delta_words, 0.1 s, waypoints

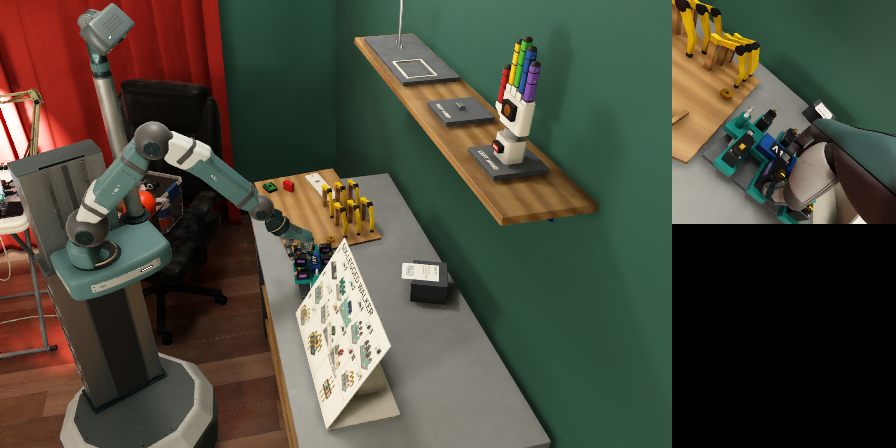R -107 1164 1455, -1 100 2, 99 0 12, 21, tips 17 22 124, 15 71 125, 7 45 62. Base. Camera 1258, 0 58 81, 100 0 0

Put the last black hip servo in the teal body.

R right 3 down 2 near 1 tipaway 0 close 15t500518496i502482495m500500500 B500500500
